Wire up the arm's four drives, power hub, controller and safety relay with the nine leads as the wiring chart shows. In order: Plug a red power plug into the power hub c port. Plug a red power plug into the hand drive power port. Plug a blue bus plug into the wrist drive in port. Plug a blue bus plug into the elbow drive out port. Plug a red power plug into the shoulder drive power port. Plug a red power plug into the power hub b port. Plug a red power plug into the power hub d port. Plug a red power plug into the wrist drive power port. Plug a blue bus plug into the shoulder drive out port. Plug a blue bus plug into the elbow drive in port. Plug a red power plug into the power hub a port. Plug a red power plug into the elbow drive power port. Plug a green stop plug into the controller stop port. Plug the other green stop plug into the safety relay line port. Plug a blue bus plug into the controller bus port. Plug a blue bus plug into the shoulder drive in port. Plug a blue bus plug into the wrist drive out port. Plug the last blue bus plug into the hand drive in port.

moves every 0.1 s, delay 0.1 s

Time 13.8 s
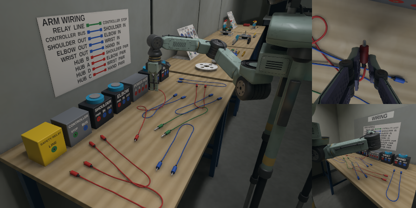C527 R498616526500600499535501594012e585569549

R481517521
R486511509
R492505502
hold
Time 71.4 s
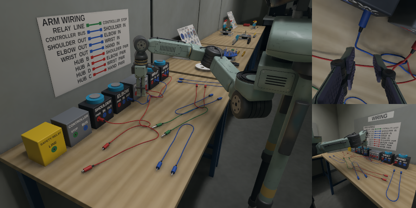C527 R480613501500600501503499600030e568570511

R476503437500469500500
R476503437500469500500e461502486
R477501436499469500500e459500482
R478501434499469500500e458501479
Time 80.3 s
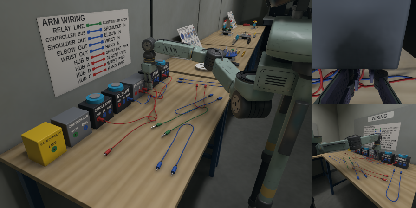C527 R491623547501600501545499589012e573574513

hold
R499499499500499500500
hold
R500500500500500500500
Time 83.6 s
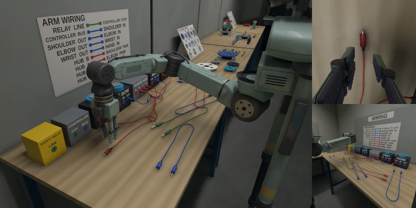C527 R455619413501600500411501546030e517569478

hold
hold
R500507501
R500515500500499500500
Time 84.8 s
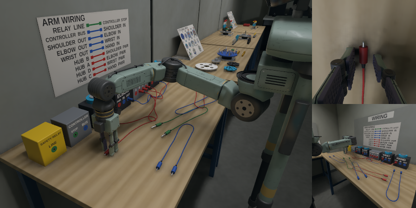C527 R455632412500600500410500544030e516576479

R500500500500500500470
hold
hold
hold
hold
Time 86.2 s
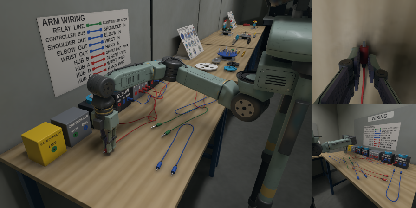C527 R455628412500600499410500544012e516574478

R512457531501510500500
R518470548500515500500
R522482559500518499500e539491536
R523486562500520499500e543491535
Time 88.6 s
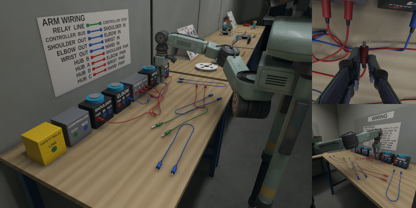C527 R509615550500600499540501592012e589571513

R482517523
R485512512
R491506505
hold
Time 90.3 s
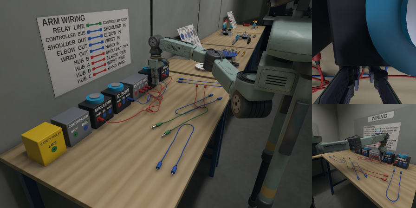C527 R500623564501600499545500589012e573575513

R491501505
R492501505502500502500
R493501504
R497501503
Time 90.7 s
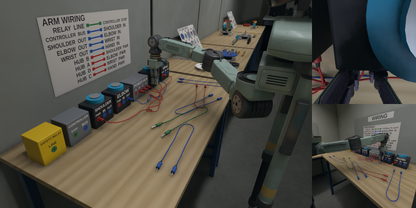C527 R499623564501600499544500590012e571576513

R500500501501501501500
R500500500
hold
hold
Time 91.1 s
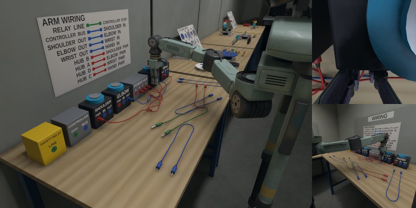C527 R499623564500600500545500589012e572575513

R499500501500500500517
hold
hold
hold
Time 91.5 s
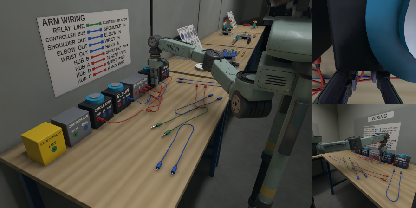C527 R499623565500600500545500589022e572575513

hold
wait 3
R504495497
R510489495e514490500
R520481491
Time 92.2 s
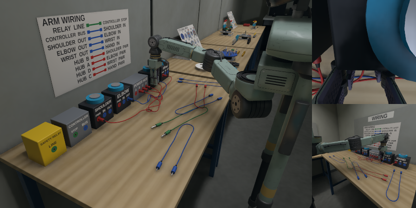C527 R499622564500600500545500589029e573575513

R528477487
R534478483
R535482483499501500500
R528489486
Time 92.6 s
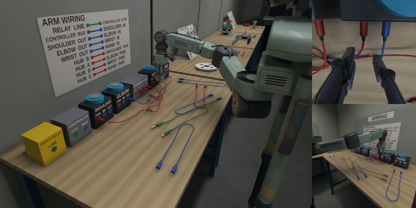C527 R510614559500600501545499589029e586570513

R518495491499501500500e520496498
R509499496e510496498
hold
hold
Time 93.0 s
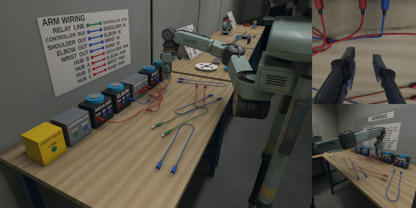C527 R518611555500600500546500589029e596568513

hold
B500499500
B498494500
B495486500
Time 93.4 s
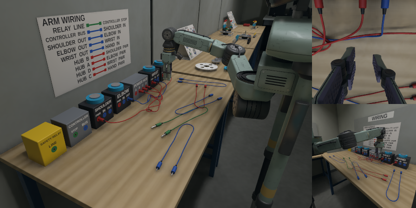C527 R518611555500600500546500589029e596568513

B492476500
B490469500
B489465500
B489466500
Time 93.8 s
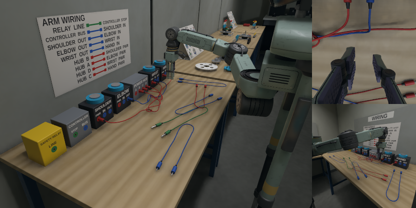C527 R525611561500600500546500589029e602568519

B490470501
B492478501
B496489500
hold
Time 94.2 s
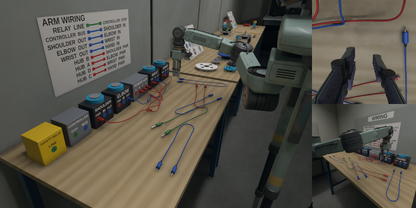C527 R534611571500600500546500589029e612568528

hold
hold
hold
hold
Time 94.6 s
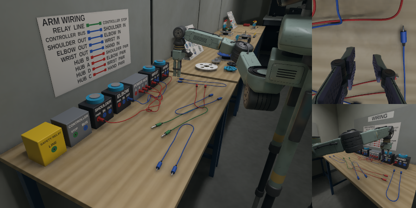C527 R535611571500600500546500589029e612568528

hold
hold
Re499508502
Re497515504
R500501499500501500500e498518504
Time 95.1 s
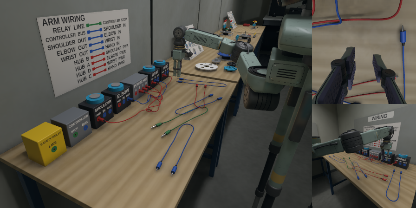C527 R535611571500600500546500589029e612570529

R505501495500507500500e506514502
R512501489500515500500e515507500
R522501483500526500500e527501497
R528502476500534500500e536501494
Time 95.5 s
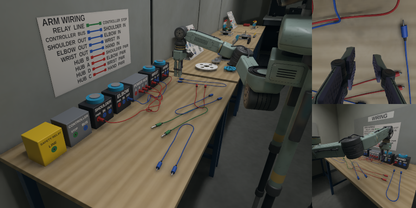C527 R537611569500600500555500584029e615575530

R532503474500539500500e538500492
R532503474499540500500e538501490
R532503475499541500500e537499488
R533503474499541500500e537499486
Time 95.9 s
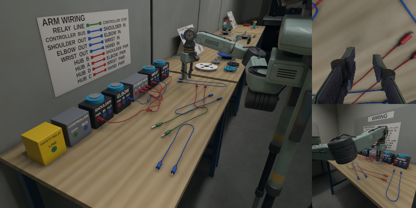C527 R549612559500600501590500545029e630575526

R532503474499540500500e536497484
R531502475499540500500e533496483
R532503474499541500500e534495480
R532503473499542500500e535496478
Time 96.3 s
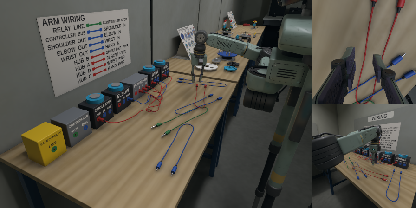C527 R563613548500600501599500488029e646574520

R533503472499541500500e535494475
R534504471499539500500e535494472
R537508468499532500500e538498467
R539512467499523500500e539505464
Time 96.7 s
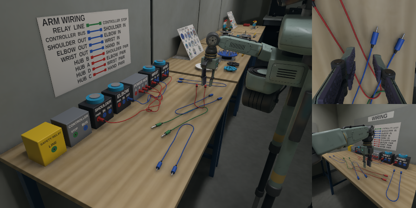C527 R576615537500600501577501436029e661572509

R533512472499512500500e531508469
R522509482e520507479
R510505491
R503502497499500500500
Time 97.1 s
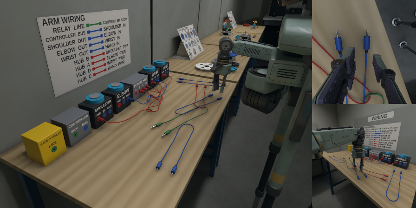C527 R589619526500600501561501421029e674575497

hold
hold
R500507501499501499500
R500515501
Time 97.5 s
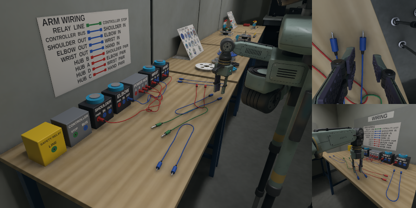C527 R590620525500600501561501421029e674575496

R500523501500501500500
R500527501500501500500
R500523501
R499515501
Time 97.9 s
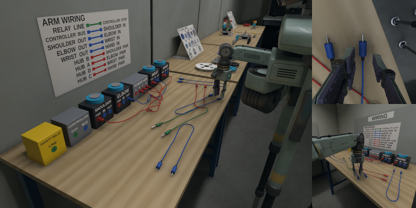C527 R590628525500600500560500420029e675579497

R500506500
R500502500
hold
hold
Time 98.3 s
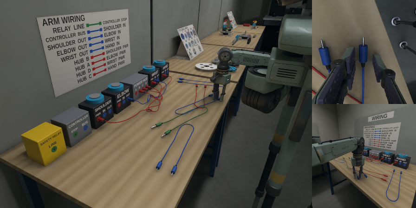C527 R590632526500600500559499420029e675582497

hold
hold
R500499499
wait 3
R500500500500501500470
hold
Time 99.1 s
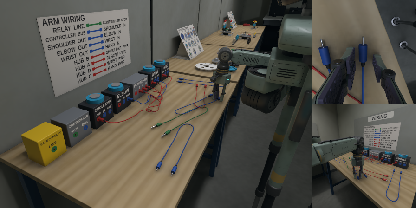C527 R590632525500600500559500420029e675582497

R500500500500500500500
hold
hold
hold
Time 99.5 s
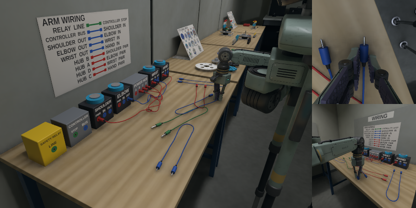C527 R590632525500600500559500419013e675581497

hold
hold
hold
hold
R500491500
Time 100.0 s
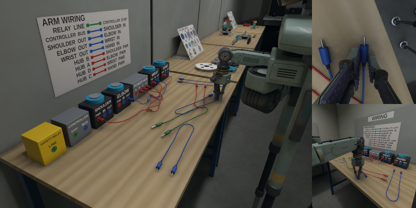C527 R590632525500600500559500419012e675582497

R498479499e498486500
R491463496500496500500e492478505
R480454492500491500500e485463508
R464461484500483500500e474458516
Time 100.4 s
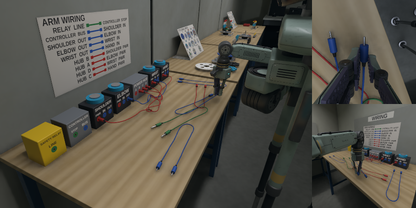C527 R588621524500600500562500421012e673577498

R451473477500477500500e463466526
R445482473499474500500e456481534
R443484472499474501500e450487535
R442485471499474501500
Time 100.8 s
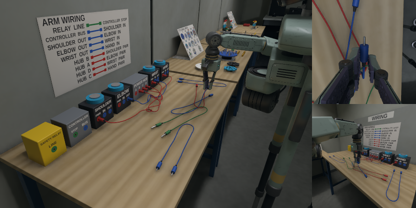C527 R568610515501600500584499445012e659563507

R441487471500474501500e438496533
R442488471500473501500
R443489470499473501500
R443492469499473501500
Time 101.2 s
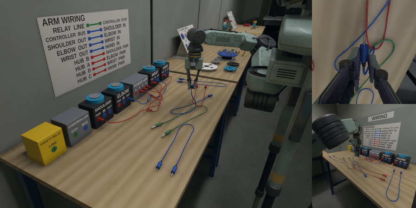C527 R544604503501600500598499481012e634559521

R442498470500473501500
R442505471500474501500e432498505
R442509470500474501500
R442512469500473501500
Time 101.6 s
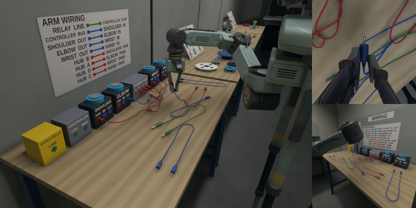C527 R520604490501600500598499519012e605558525

R442514470500473501500
R444514471500474501500e439510487
R443513470500474501500e440509482
R443511470500473502500e441510477
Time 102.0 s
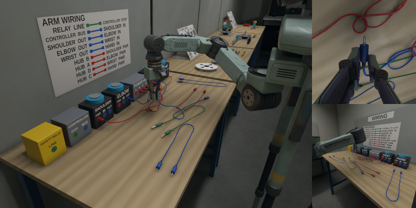C527 R496609477502600500584499554012e576561522

R441511469500473502500e443508472
R443513474500475502500e449506469
R444515480500476501500e455508469
R451519493500483501500e465513475
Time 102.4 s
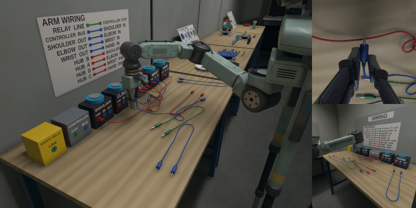C527 R472614465501600500558500582012e552564510

R460520505500490502500e474515482
R471517511e484512489
R482512510
R492506507
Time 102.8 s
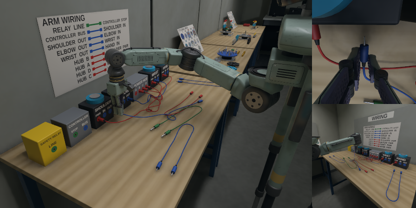C527 R457621465501600499546500589012e540569501

hold
hold
hold
R498501503501498499500
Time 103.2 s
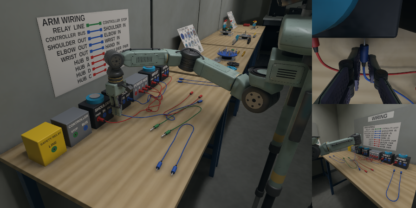C527 R456622467500600500546501589012e539570501

R496502505501497499500
R495502504
R495501503500499500500
R494501503
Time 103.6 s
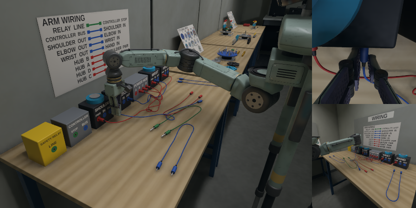C527 R455622468501600500544499590012e538571500

R493501504
R492501505500500501500
R491501506
R492501506
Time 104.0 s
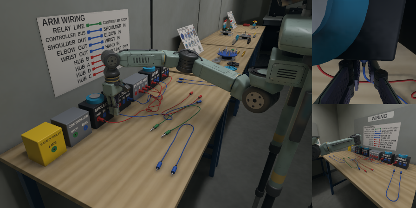C527 R452622469501600500543500590012e537571498

R492501507501501502500
R493502506
hold
R498501503501500501500
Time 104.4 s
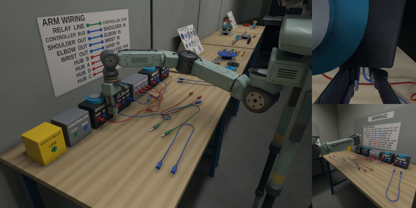C527 R451622470500600500543500590012e536572497

R501501502
R502501501500501500500
hold
hold
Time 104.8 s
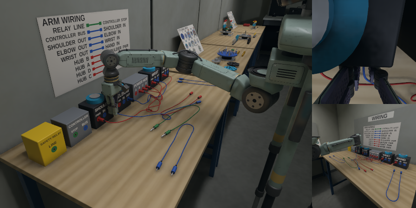C527 R451623470500600500543500590012e536572498

R501501502500500499517
hold
R501501501
hold
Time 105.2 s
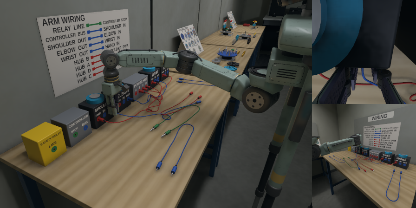C527 R451623471500600500543500590025e536572498

hold
hold
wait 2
R506493498
R515485498500502500500e510488508
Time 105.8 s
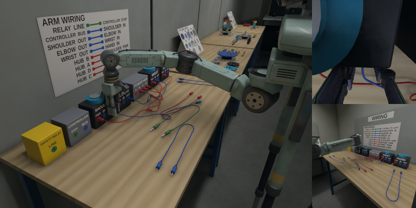C527 R451623470501600500543500590030e536572498

R531477501500509500500e524482519
R546475507500519500500e537480529
R556483517500530500500e549483536
R562494525500538500500e557486537
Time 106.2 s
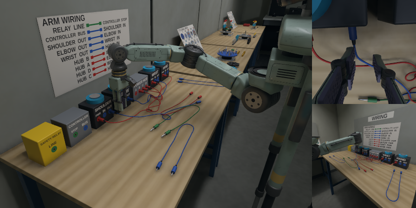C527 R463615471500600500554500584030e545566505

R562501528499542499500e560489533
R564501529499544499500e564488528
R562501529499543499500e564488522
R562503531499544499500e565499520
